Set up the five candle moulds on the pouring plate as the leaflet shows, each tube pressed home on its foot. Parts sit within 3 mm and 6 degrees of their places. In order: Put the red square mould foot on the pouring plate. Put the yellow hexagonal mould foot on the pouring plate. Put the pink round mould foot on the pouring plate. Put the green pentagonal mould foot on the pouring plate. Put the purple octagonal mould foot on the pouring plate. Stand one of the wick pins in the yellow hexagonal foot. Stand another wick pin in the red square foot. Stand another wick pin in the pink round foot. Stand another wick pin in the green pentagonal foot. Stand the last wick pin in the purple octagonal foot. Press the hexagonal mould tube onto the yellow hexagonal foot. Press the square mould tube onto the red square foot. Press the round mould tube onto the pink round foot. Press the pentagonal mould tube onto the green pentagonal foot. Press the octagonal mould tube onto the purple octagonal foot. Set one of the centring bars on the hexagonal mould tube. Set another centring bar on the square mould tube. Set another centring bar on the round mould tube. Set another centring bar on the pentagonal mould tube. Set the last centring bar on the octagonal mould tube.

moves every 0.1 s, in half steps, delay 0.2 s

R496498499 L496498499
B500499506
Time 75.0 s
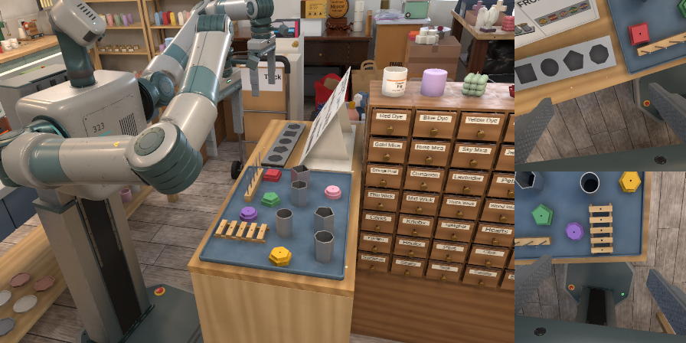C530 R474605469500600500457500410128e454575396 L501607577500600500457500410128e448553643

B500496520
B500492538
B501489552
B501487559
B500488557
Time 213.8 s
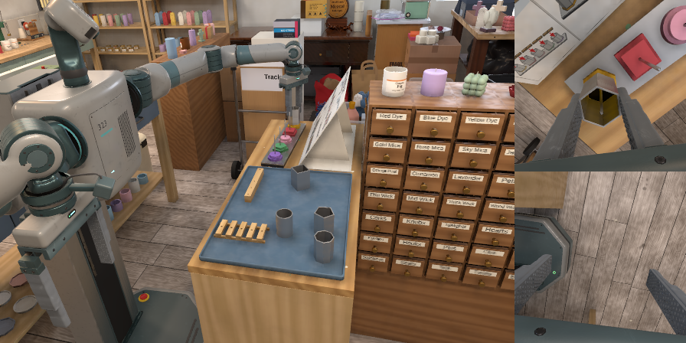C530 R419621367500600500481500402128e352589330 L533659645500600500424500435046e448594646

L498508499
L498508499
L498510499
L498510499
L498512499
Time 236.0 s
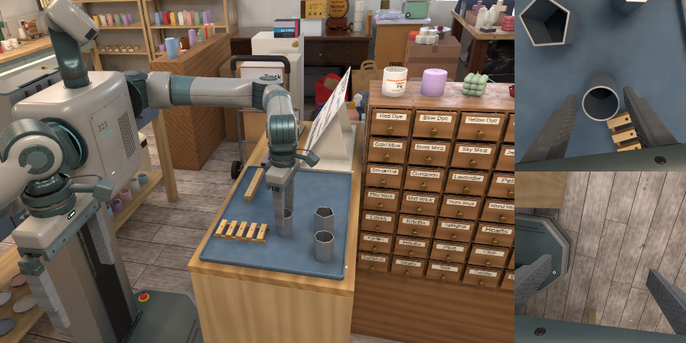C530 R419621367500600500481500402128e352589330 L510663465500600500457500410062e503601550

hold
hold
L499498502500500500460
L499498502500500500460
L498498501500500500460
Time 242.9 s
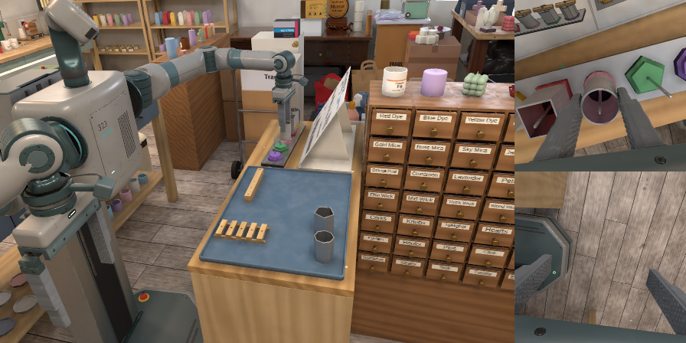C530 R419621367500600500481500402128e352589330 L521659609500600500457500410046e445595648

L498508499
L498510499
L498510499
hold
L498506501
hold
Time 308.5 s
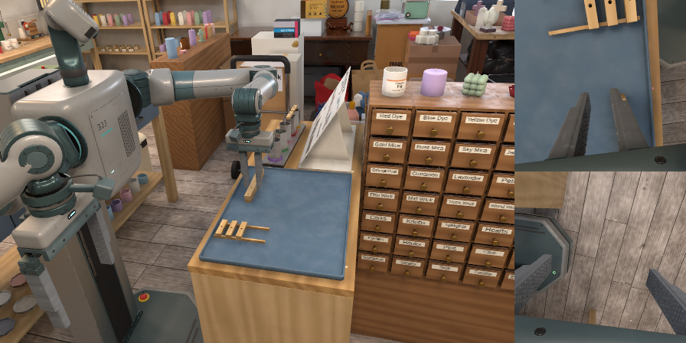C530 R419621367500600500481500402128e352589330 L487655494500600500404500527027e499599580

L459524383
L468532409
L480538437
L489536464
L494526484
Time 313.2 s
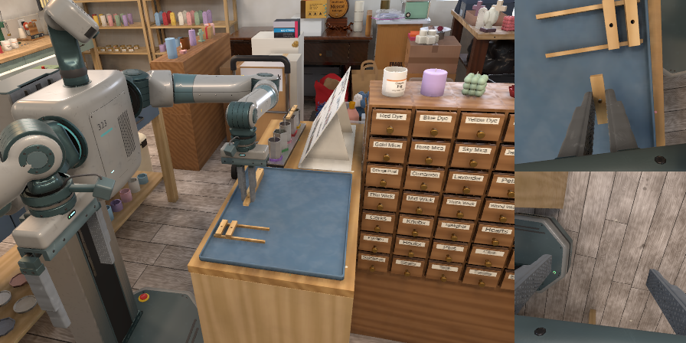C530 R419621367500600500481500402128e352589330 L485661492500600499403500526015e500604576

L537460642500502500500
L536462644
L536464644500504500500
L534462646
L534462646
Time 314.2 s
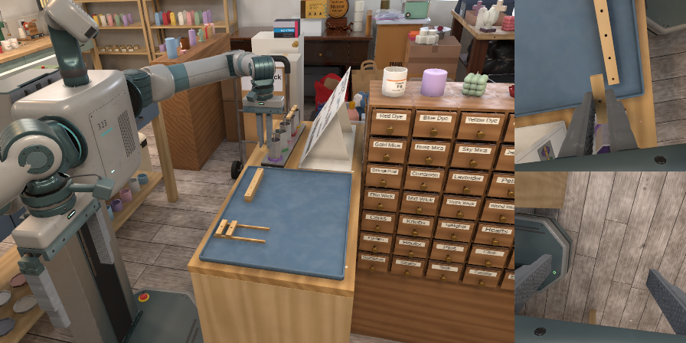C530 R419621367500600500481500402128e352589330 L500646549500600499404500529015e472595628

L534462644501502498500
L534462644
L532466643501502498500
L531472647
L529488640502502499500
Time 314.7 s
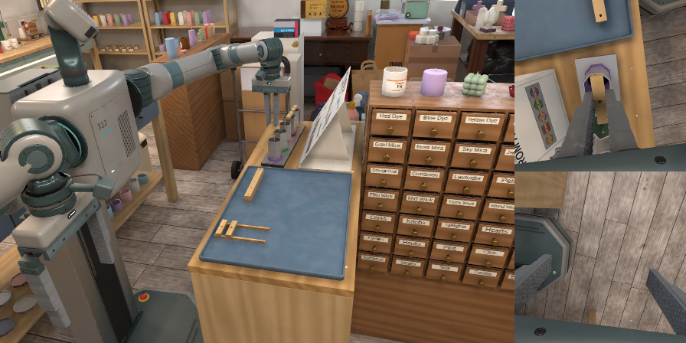C530 R419621367500600500481500402128e352589330 L508639577499600499405500531015e456592641

L524508626
L519530600
L514546566
L507550535
L504540516
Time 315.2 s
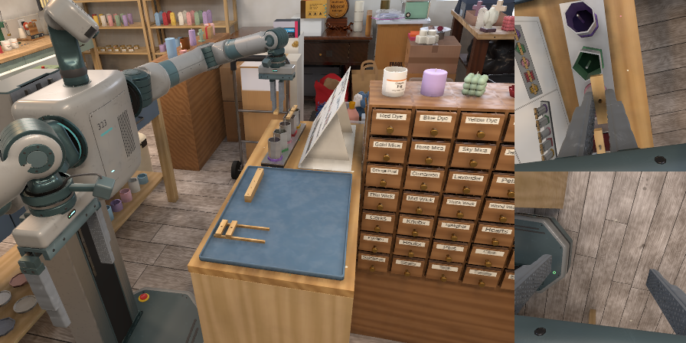C530 R419621367500600500481500402128e352589330 L514637603500600499405500532015e445592648

L501524504
hold
hold
hold
hold
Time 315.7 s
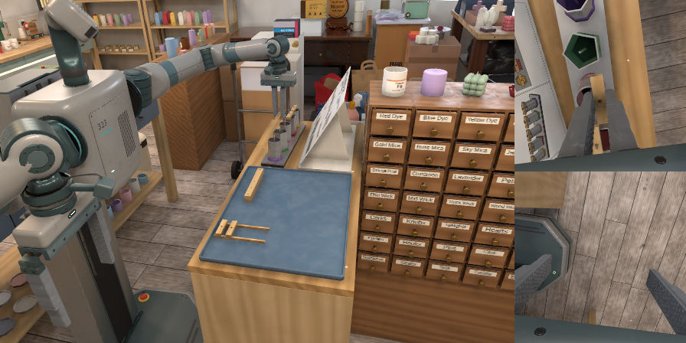C530 R419621367500600500481500402128e352589330 L515645608500600500405500532015e442593649

hold
hold
L499498498
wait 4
L502498501
L505498503
L509498504
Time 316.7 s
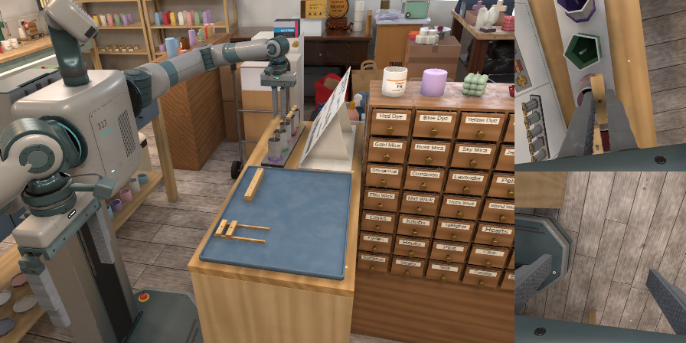C530 R419621367500600500481500402128e352589330 L515645607500600500405500532015e443593649

L511498505
L513498506
L513498506
L513500506
L511502505
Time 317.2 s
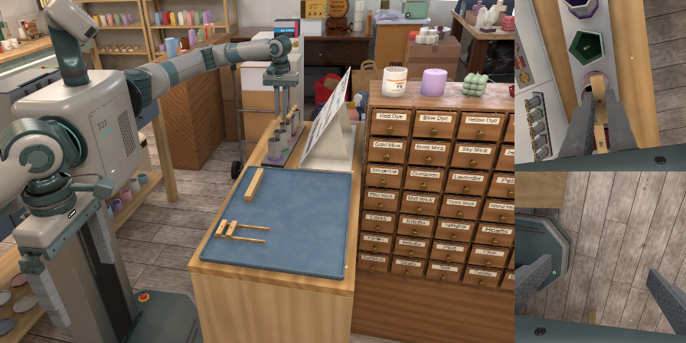C530 R419621367500600500481500402128e352589330 L518645608500600499405500532015e444593648

L511504505
L509504504
L506506502
L502508501
L500510500
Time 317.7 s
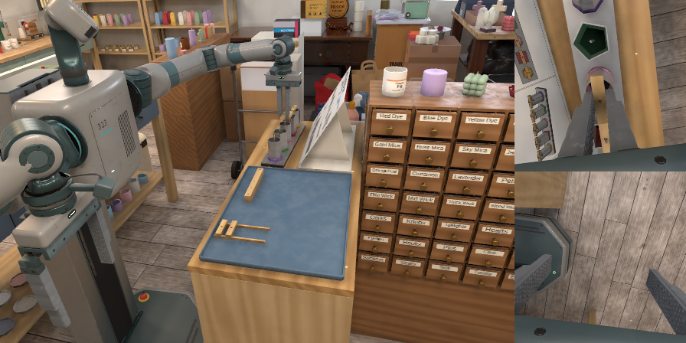C530 R419621367500600500481500402128e352589330 L520646609500600499405500532015e446594648

L498510501
L498512501
L498512501
L498514499
L498514499
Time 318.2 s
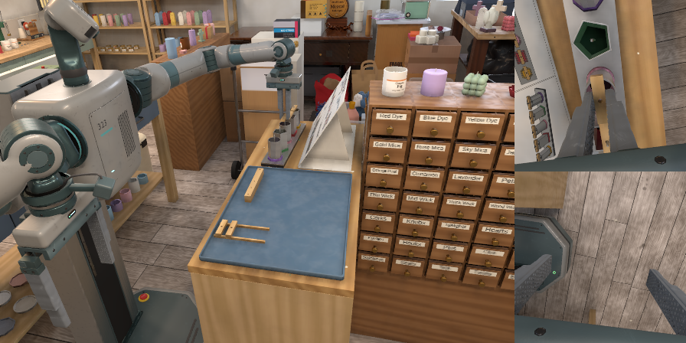C530 R419621367500600500481500402128e352589330 L521648609500600499405500532015e446594647

L498512499
L498512501
L498510501
L498510501
L498510499
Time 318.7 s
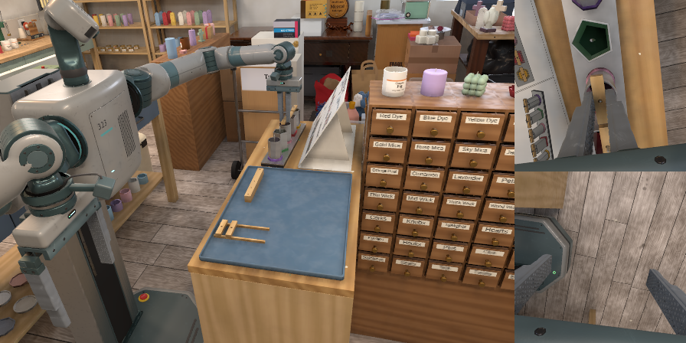C530 R419621367500600500481500402128e352589330 L521651609500600500405500532015e445595648

L498508499
L498506499
L498504499
hold
hold
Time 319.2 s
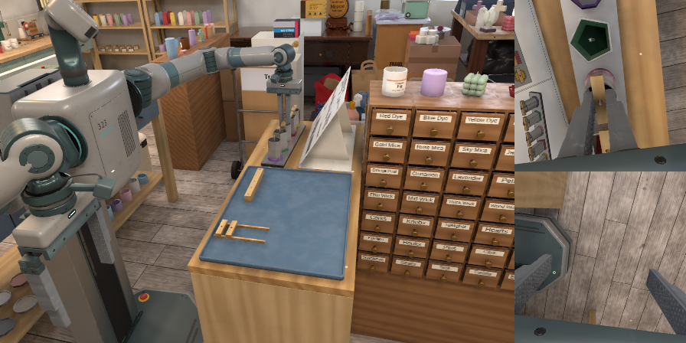C530 R419621367500600500481500402128e352589330 L521653609500600500405500532015e445596648

L498500499500500500514
L498500499500500500512
hold
hold
L500496500
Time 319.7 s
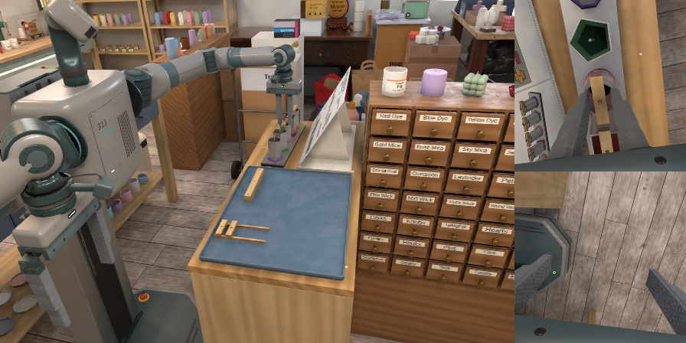C530 R419621367500600500481500402128e352589330 L521653609500600500405500532027e445596648

L499486502
L498470499
L493444488
L484428467
L471428430
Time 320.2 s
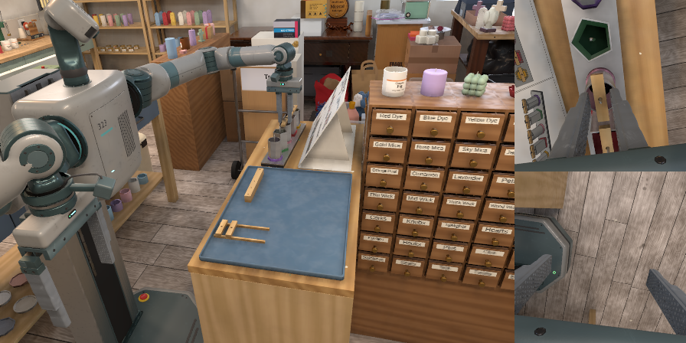C530 R419621367500600500481500402128e352589330 L521651609500600500405500532027e445595648

L461444399
L452470376499498502500
L449492364
L449510358
L450520354
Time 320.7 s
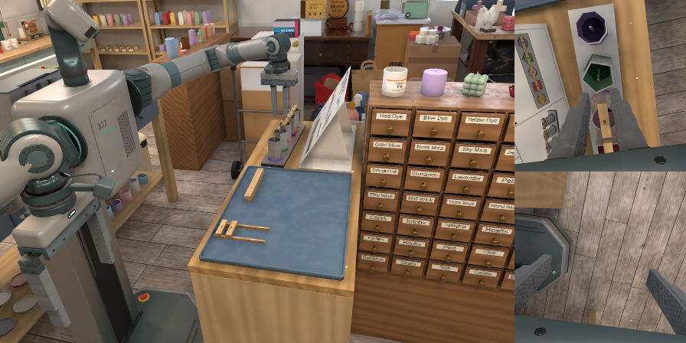C530 R419621367500600500481500402128e352589330 L515640593501600500405501532027e450594645

L450522354498498501500e569512452
L448524354e576512441
L447526358e577512436
L448528360500498500500
L448530362
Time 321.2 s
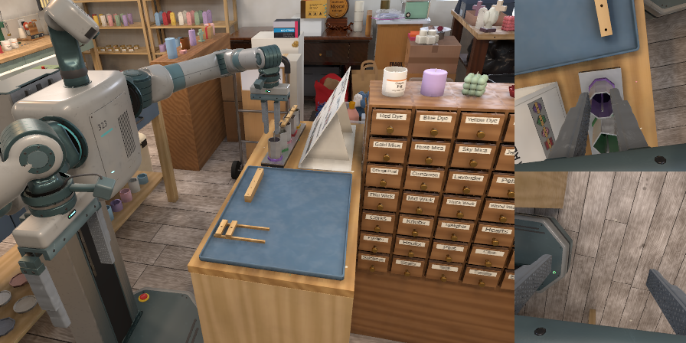C530 R419621367500600500481500402128e352589330 L505644564500600500405500530027e462596637

L448528362498498499500
L450526361498498501500
L451526359498498501500
L451526359e584512378
Re504500499 L451528359498498499500e579492372
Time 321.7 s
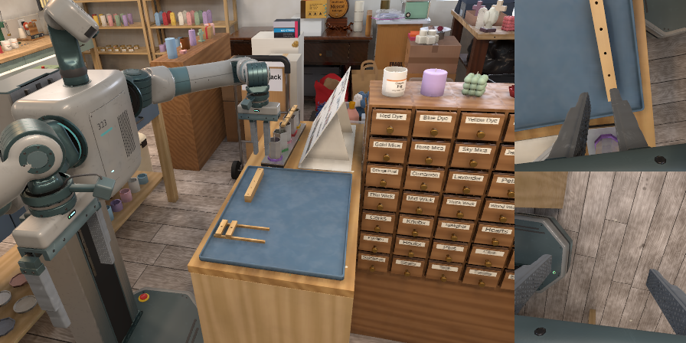C530 R419621367500600500481500402128e352589330 L495650536500600500404500529027e479600620

L451528359500496500500e573488364
L452528361
L449526364
L449524366
L449524366498498499500
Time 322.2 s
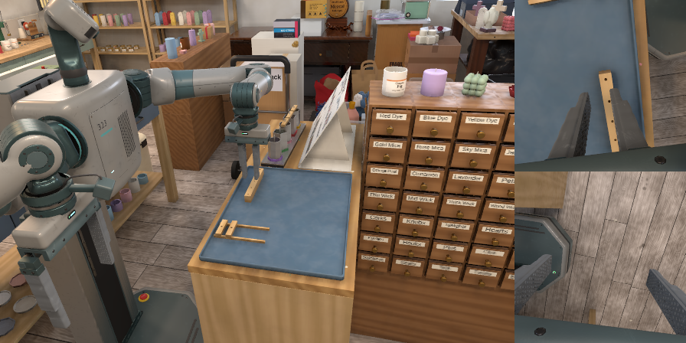C530 R419621367500600500481500402128e352589330 L486656507500600501404500527027e495600593

L451524367
L453524374
L459522388
L466520408
L473518431
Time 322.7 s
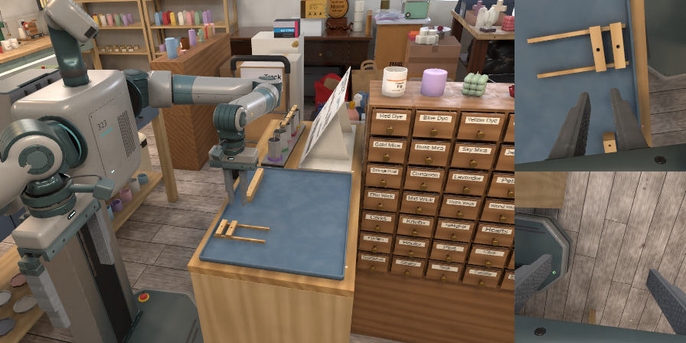C530 R419621367500600500481500402128e352588330 L476661481500600501403500526027e502604563

L483514456
L488510476
L494506490
hold
hold
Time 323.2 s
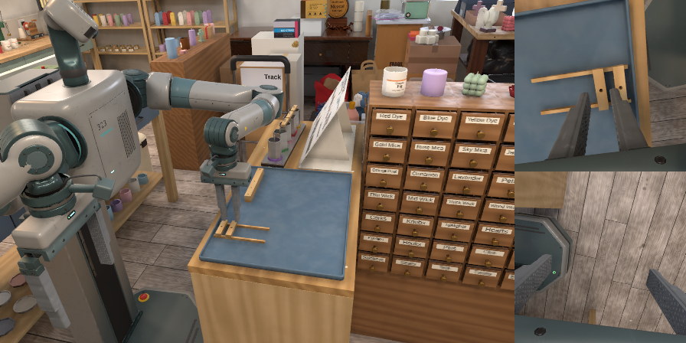C530 R419621367500600500481500402128e352588330 L472664469500600500403500526027e502607548

hold
hold
hold
L499498504
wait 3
L499500504500498500492
L497508503
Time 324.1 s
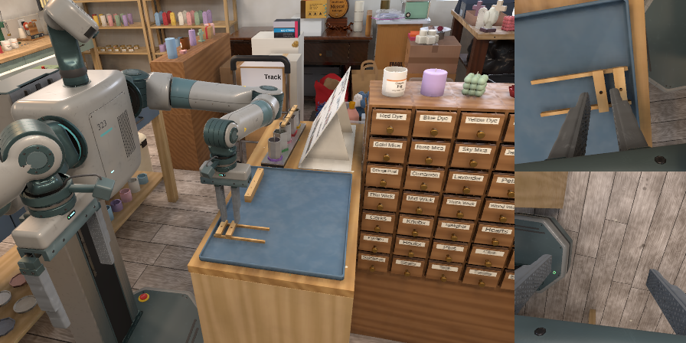C530 R419621367500600500481500402128e352588330 L472665469500600500403500526027e502608548

L497516503
L497528503
L497536503
L497538503
L497532503
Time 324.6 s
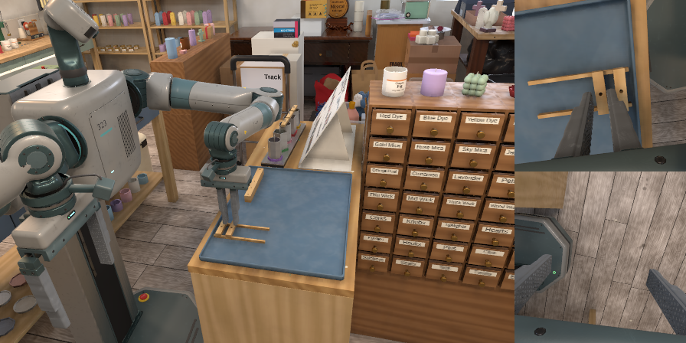C530 R419621367500600500481500402128e352588330 L472668469500600500403500525019e502609548

L499522504
L499512502
L499506502
hold
hold
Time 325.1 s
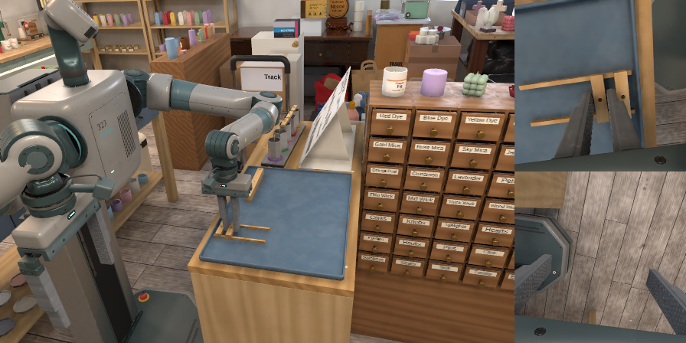C530 R419621367500600500481500402128e352588330 L472673469500600500403500525019e501613549

hold
L497500503500500500481
hold
hold
hold
L499496502
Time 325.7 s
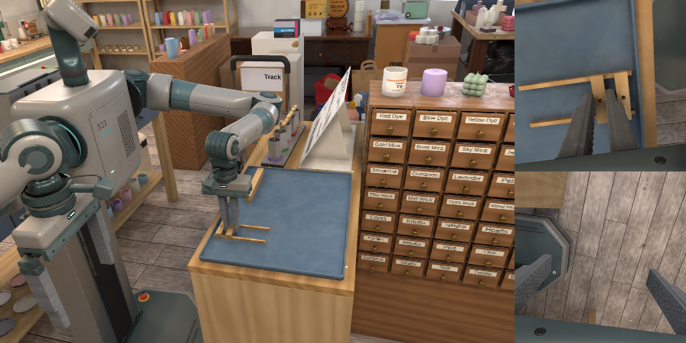C530 R419621367500600500481500402128e352588330 L472673469500600500403500525015e501613549

L499486502
L500472508
L504456526
L511448553
L524448583
L533456608499502502500
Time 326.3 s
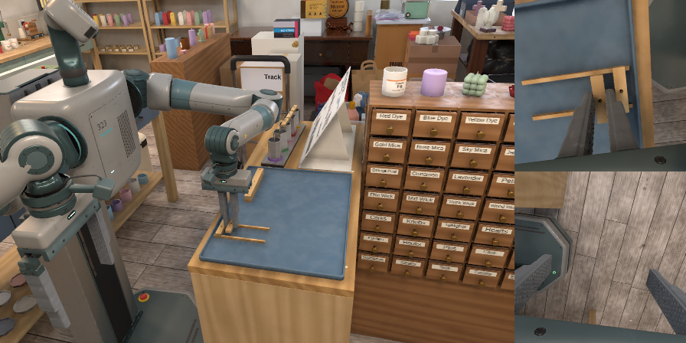C530 R419621367500600500481500402128e352588330 L472669471500600500403500525015e501611549

L537462624
L540464631500502500500
L537466632
L537466634500502500500
L537466634502502501500
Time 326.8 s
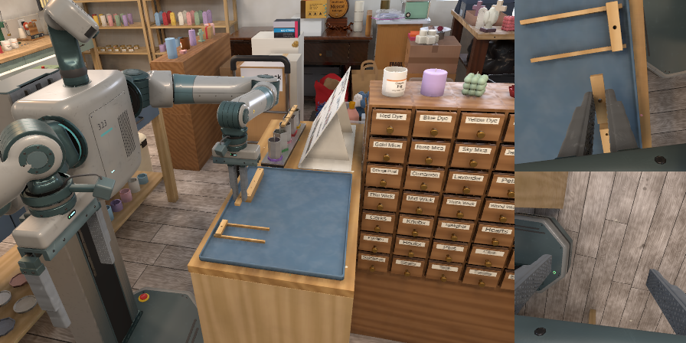C530 R419621367500600500481500402128e352588330 L479661493500600499404500526015e500605572

L539466633502504501500
L539466633
L539464633
L539464634500502500500
L539464634500502500500
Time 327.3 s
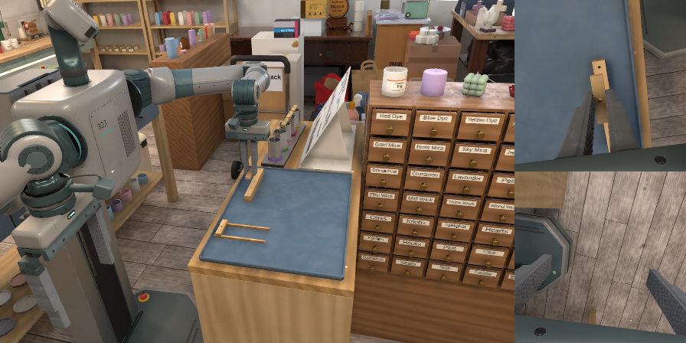C530 R419621367500600500481500402128e352588330 L487654519499600499404500528015e491601600

L539464634500504500500
L539464634
L537464634
L537464634502502499500
L537466632
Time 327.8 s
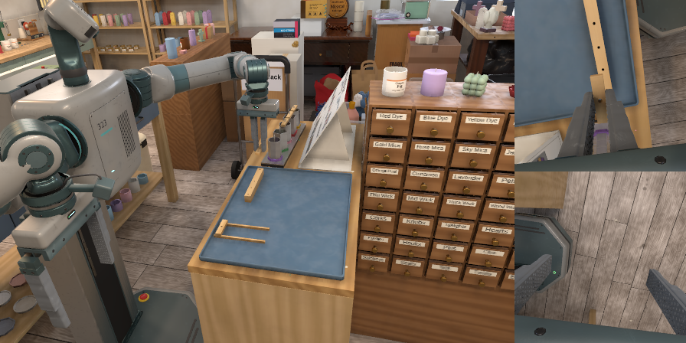C530 R419621367500600500481500402128e352588330 L496647545499600499405499530015e475596624

L538468630501502498500
L538468630501502498500
L538468630
L534478623502502499500
L529494609
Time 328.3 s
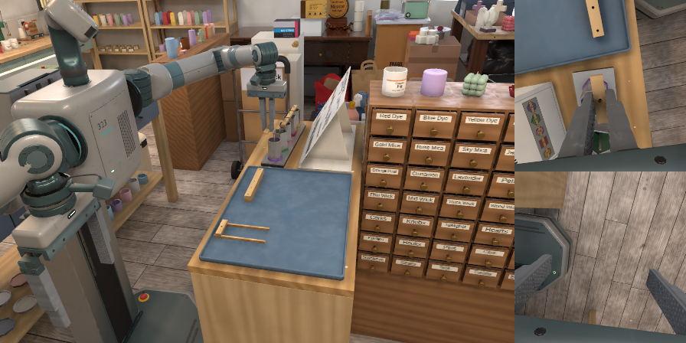C530 R419621367500600500481500402128e352588330 L504641571500600499405500531015e459593639

L520516580502502501500
L513532551
L507534527
L503524511501500498500
L501512504
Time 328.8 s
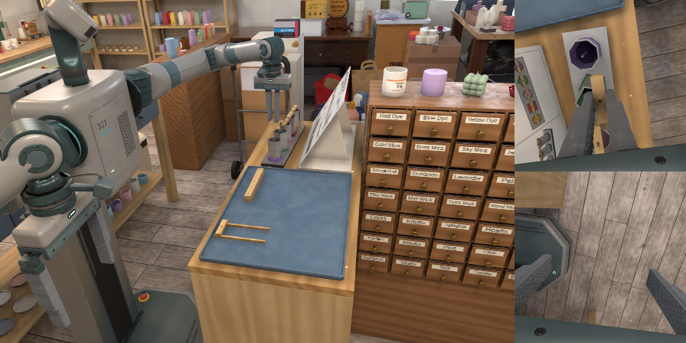C530 R419621367500600500481500402128e352588330 L509642589499600499405499533015e449593646

hold
hold
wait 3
L497498497
hold
hold
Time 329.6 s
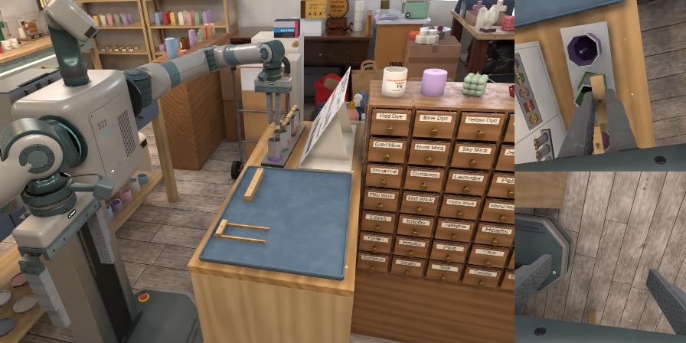C530 R419621367500600500481500402128e352588330 L510645590500600500405500532015e448594646

hold
hold
L501500502
L505500503
L509500504
L511500505
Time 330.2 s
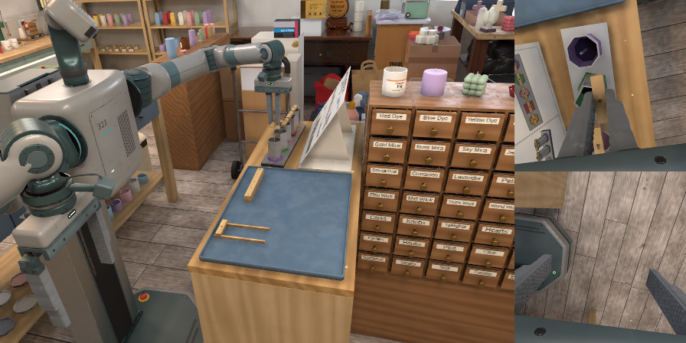C530 R419621367500600500481500402128e352588330 L510645589500600499405500532015e448594646

L511498505
L511498505
L511500507
L513502507
L513504507
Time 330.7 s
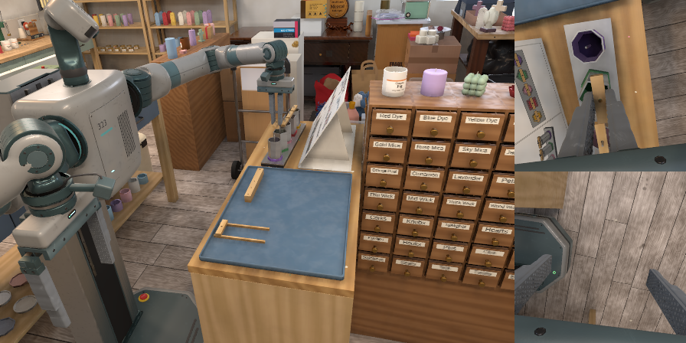C530 R419621367500600500481500402128e352588330 L512645590500600499405500532015e449594646

L509504504
L505506503
L503508503
L501510502
L499510502
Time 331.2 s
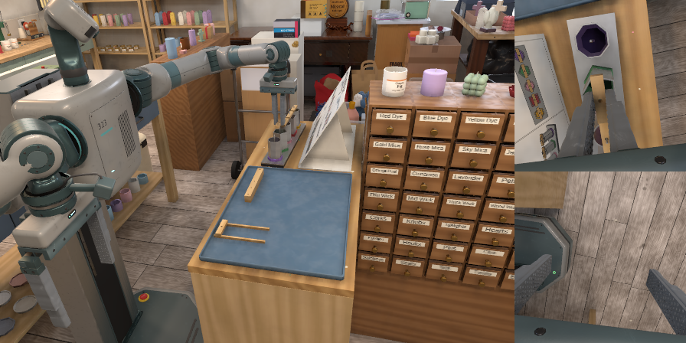C530 R419621367500600500481500402128e352588330 L514646591500600499405500532015e450595645

L498512499
L498512501
L498514501
L498514501
L498514501
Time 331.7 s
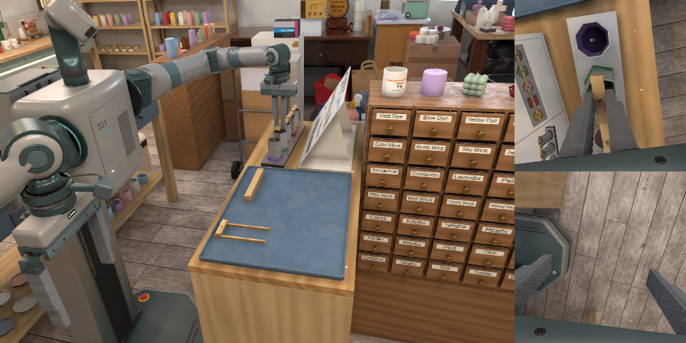C530 R419621367500600500481500402128e352588330 L515649591500600500405500532015e450595645

L498512501
L498510499
L498510499
L498510499
L498510501
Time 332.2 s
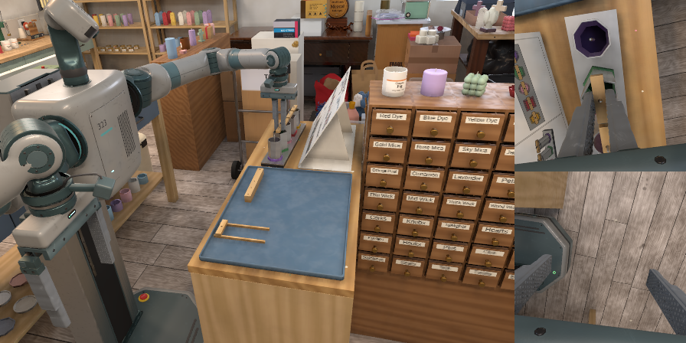C530 R419621367500600500481500402128e352588330 L515651591500600499405500532015e450596645

L498508501
hold
hold
hold
L498502501500498500515
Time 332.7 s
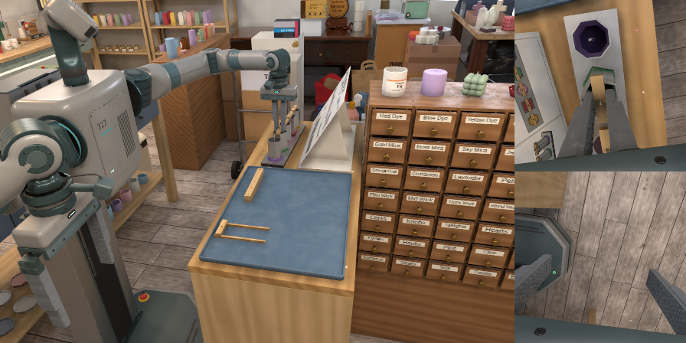C530 R419621367500600500481500402128e352588330 L515653591500600500405500532015e449596645

L498498501500498500512
L498486501
L498468499
L493448486
L484438467
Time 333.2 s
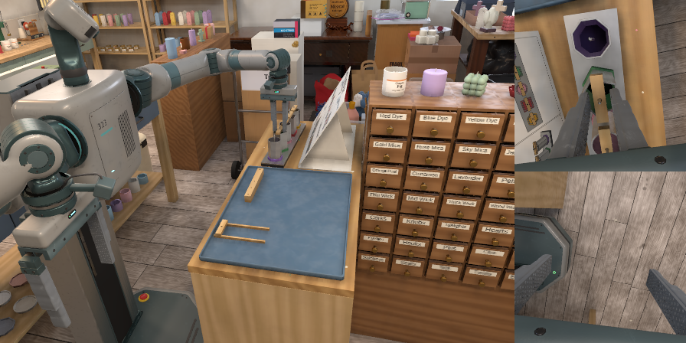C530 R419621367500600500481500402128e352588330 L515652592500600500405500532027e449596645

L470448434
L455470403
L446496382
L445512372499498502500
L446520370
